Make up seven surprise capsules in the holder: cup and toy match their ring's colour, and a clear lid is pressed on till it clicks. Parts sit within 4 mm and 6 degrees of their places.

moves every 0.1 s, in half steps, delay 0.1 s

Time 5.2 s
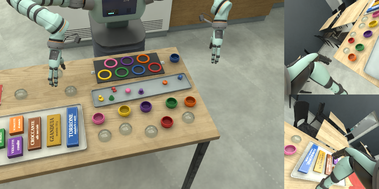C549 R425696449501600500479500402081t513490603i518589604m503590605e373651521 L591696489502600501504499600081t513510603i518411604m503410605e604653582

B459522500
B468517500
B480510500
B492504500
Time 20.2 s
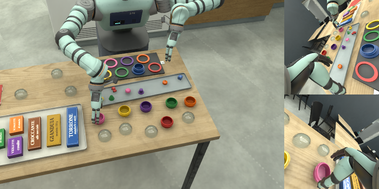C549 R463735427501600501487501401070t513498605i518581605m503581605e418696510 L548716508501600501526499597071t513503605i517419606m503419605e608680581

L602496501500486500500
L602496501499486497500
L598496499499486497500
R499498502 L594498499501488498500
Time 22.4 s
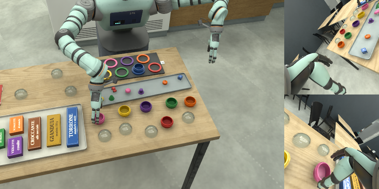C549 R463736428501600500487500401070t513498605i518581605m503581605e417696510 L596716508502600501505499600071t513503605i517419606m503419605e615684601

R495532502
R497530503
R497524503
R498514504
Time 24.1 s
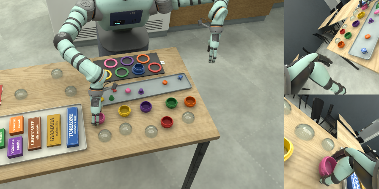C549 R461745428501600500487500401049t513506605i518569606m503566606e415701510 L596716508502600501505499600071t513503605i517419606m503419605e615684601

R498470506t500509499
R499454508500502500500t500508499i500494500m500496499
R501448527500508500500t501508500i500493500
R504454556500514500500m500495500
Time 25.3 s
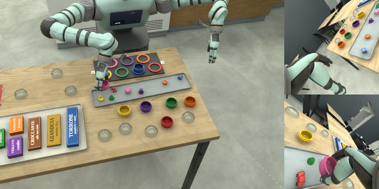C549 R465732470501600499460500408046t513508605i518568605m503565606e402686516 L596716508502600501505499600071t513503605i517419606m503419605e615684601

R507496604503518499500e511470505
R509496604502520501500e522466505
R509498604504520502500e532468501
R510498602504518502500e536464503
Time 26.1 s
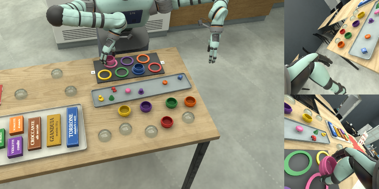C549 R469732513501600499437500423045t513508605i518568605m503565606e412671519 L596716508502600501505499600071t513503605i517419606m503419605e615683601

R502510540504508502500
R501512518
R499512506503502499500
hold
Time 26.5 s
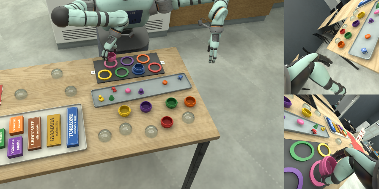C549 R469734520501600500433500426045t513508605i518568605m503565606e417671517 L596716508502600501505499600071t513503605i517419606m503419605e615683601

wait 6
R497498501
hold
hold
hold
hold
hold
R494500504
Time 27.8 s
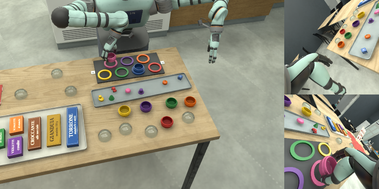C549 R469735520501600501433501426045t513508605i518568605m503565606e417672517 L596716508502600501505499600071t513503605i517419606m503419605e615683601

R491504505
R492512503
R495518502
R497520503e508506497
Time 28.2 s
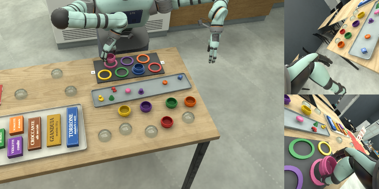C549 R468738520501600501433501426045t513508605i518568605m503565606e417673517 L596716508502600501505499600071t513503605i517419606m503419605e615683601

R497518503e505502498
R497512503
R499510502
R500506500t499509499i499494499
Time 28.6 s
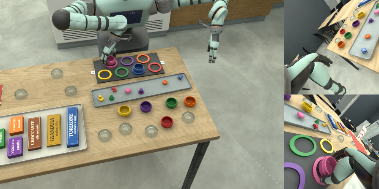C549 R468742521501600501433501426045t513508605i518568605m503565606e418674516 L596716508502600501505499600071t513503605i517419606m503419605e615683601

R497502501
hold
hold
R499500502500500500500t500504500i500497500m500499499
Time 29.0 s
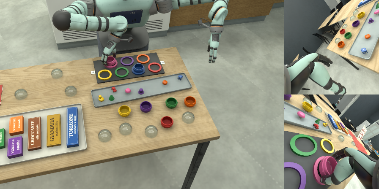C549 R468742520501600500433501426045t512508604i518567605m503565605e418675516 L596716508502600501505499600071t513503605i517419606m503419605e615683601

R499498502t501500500i500500501m500500501
Rt500499500i500501500m500501500
R497496501t500499500i500502500m500502500
R497490501t500498500i500502500m500503500
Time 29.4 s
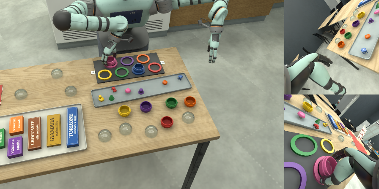C549 R468742521501600500433501426048t513507604i518569605m503566605e419674515 L596716508502600501505499600071t513503605i517419606m503419605e615683601

R497478501t500497500i500503500m500503500
R500458500t500492500i500508500m500511500
R505444493t500490500i500510500m500513500
R525446467498498499500t500494500i500508500
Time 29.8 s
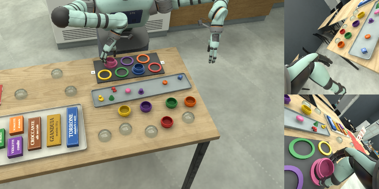C549 R468736520501600500433501426061t512501604i518575606m503574606e418671517 L596716508502600501505499600071t513503605i517419606m503419605e615683601

R547456442
R555472424500496500500
R555486413
R549494408498496499500
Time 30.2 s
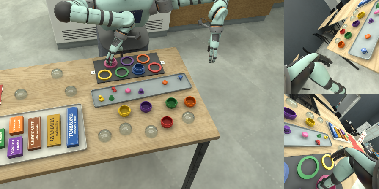C549 R479728506501600501434501425071t512497604i518581606m503581605e422666519 L596716508502600501505499600071t513503605i517419606m503419605e615683601

R541498405e537522485
R536498402496496498500e537526485
R532500401e541530485 L497496503
R526500396498496499500e543532486
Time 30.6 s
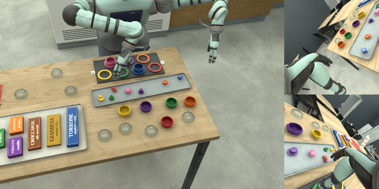C549 R488728487500600501436501424071t512497604i518581606m503581605e430669517 L596716508502600501505499600071t513503605i517419606m503419605e615683601

R518498394e540532487
R510500397496496498500e540538489
R503500397e543542490
R497506401496496498500
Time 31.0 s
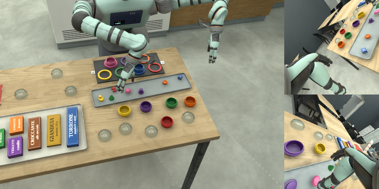C549 R493728461500600502437502422071t512497604i518581606m503581605e440675515 L596716508502600501505499600071t513503605i517419606m503419605e615683602

R494514408
R491520426
R489524450496498500500
R492522473
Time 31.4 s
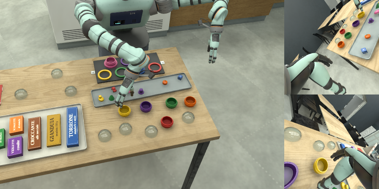C549 R492732443501600502438502421071t512497604i518581606m503581605e450684514 L596716508502600501505499600071t513503605i517419606m503419605e615683602

R495518491496498498500
R496510498
hold
hold
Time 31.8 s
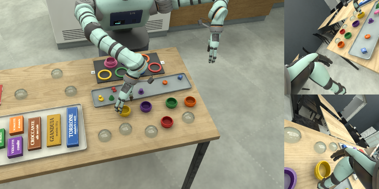C549 R492735440501600500439501420071t512497604i518581606m503581605e452689514 L596716508502600501505499600071t513503605i517419606m503419605e615683602

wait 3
R496496505
R495496507
hold
hold
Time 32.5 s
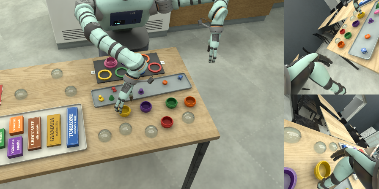C549 R492735440501600500439501420071t512497604i518581606m503581605e452688513 L596716508502600501505499600071t513503605i517419606m503419605e615683602

hold
R492504503
R487512501
R488524502
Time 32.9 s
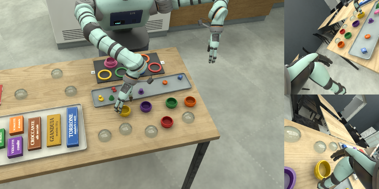C549 R491736440501600500440500420071t512497604i518581606m503581605e451688513 L596716508502600501505499600071t513503605i517419606m503419605e615683602

R492532503
R495530502
R497524503
R498514506
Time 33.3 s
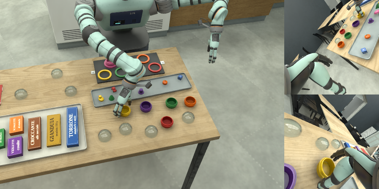C549 R490743439501600500440501420071t512497604i518581606m503581605e450692512 L596716508502600501505499600071t513503605i517419606m503419605e615683602

R498506506
R497502503
hold
hold
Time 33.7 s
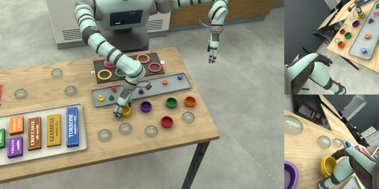C549 R490745439501600500439500420071t512497604i518581606m503581605e449693512 L596716508502600501505499600071t513503605i517419606m503419605e615683602

hold
Rt500506500i500495500m500495500
Rt500512500i500490500m500489500
Rt500512500i500489500m500488500
Rt500512500i500489500m500488500
Rt500511500i500489500m500489500
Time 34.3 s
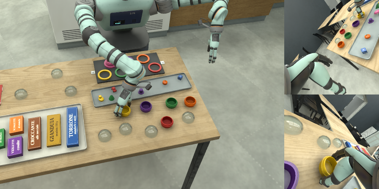C549 R490745439501600500440501420052t512507604i518572606m503572605e449693512 L596716508502600501505499600071t513503605i517419606m503419605e615683602

Rt500502500i500499500m500501500
Rt501506499i500498499m500502499
Rt501508499
R497492503t501509499i499494499m501497499
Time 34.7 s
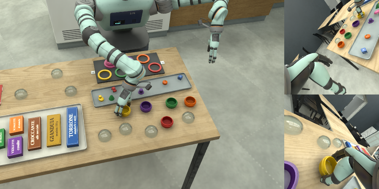C549 R490745439501600500440501420047t512509604i518570606m503568606e449693512 L596716508502600501505499600071t513503605i517419606m503419605e615683602

R497484503i499492500m501496500
R493470506
R488454508
R468450514
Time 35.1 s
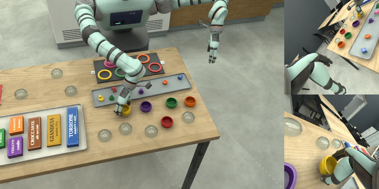C549 R490742440501600500440500420045t513510604i518569605m504567605e449691512 L596716508502600501505499600071t513503605i517419606m503419605e615683602

R439458530
R420470544
R415480555e398474504
R419488567
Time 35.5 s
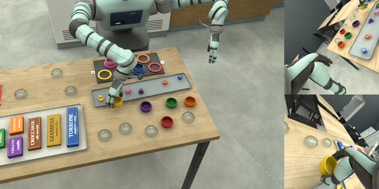C549 R478734445501600499440500420045t513510604i518569605m504567605e433681512 L596716508502600501505499600071t513503605i517419606m503419605e615683602

R427492577
R439496585
R453498593
R470498598
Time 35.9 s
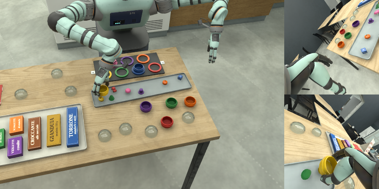C549 R463732461501600499440500420045t513510604i518569605m504567605e410676517 L596716508502600501505499600071t513503605i517419606m503419605e615683602

R486500603
R499500602
R509502595
R515502581
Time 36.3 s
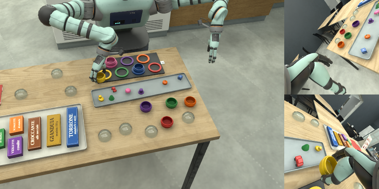C549 R459733481501600499440500420045t513510604i518569605m504567605e402672522 L596716508502600501505499600071t513503605i517419606m503419605e615683602

R516504564
R511506544
R506510522
R501510507
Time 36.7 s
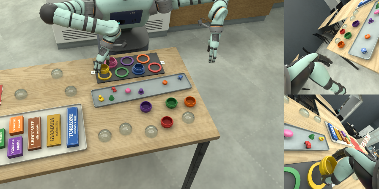C549 R462734497501600499440500420045t513510604i518569605m504567605e404670522 L596716508502600501505499600071t513503605i517419606m503419605e615683601

R498504504502500501500
hold
R499496502
hold
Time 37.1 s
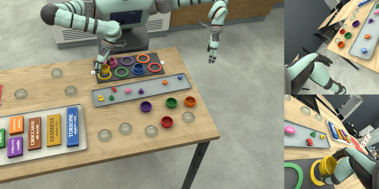C549 R463736498501600500440500420045t513510604i518569605m504567605e405671521 L596716508502600501505499600071t513503605i517419606m503419605e615683601

hold
hold
hold
R500498500
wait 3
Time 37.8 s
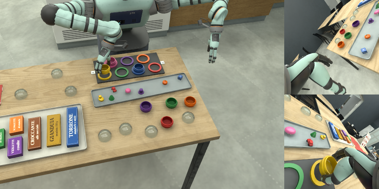C549 R463736498501600500440501420045t513510604i518569605m504567605e405671521 L596716508502600501505499600071t513503605i517419606m503419605e615683601

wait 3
R497500503
R493502506
R493510506
R496518505
R498520504
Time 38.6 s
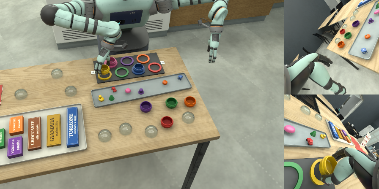C549 R462737499501600500440500420045t513510604i518569605m504567605e405672521 L596716508502600501505499600071t513503605i517419606m503419605e615683601

R499516502
R497512501
R497508501
R499504502
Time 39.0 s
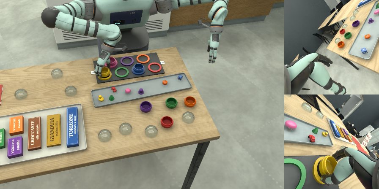C549 R462742499500600500440501420045t513510604i518569605m504567605e406674519 L596716508502600501505499600071t513503605i517419606m503419605e615683601

hold
Rt500509500i501494500m499497499
R497498501
hold
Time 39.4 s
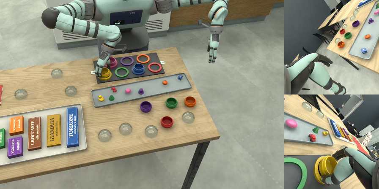C549 R462742499500600500440500420045t513510604i518569606m503567605e406674519 L596716508502600501505499600071t513503605i517419606m503419605e615683601

hold
Rt500507500i499495500m500499500
Rt500502500i500498500
Rt500499500i500501500m500501500
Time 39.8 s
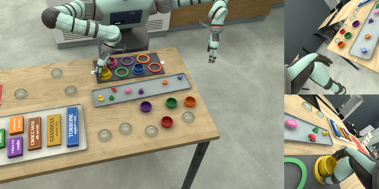C549 R462742499501600500440500420046t512510605i519569606m503567605e406674519 L596716508502600501505499600071t513503605i517419606m503419605e615683601

Rt500499500i500501500m500501500
Rt500498500i500502500m500502500
R498496504t500498500i500503500m500503500
Rt500495500i500506500m500507500
Rt500490500i499511500m500512500
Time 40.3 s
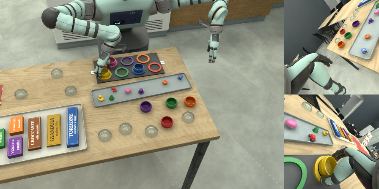C549 R462742499500600500440500420050t512507605i519572606m503569605e406674519 L596716508502600501505499600071t513503605i517419606m503419605e615683601

Ri499508500m501510500
hold
Rt501498500
hold
hold
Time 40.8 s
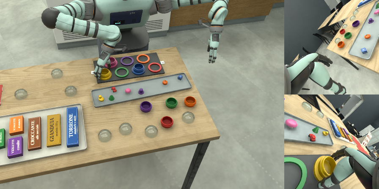C549 R462742499501600500440501420071t512498605i518581606m503581605e406674519 L596716508502600501505499600071t513503605i517419606m503419605e615683601

R497488501
R499476502e493500501
R499458502500498500500e492490508
R496442498500494500500
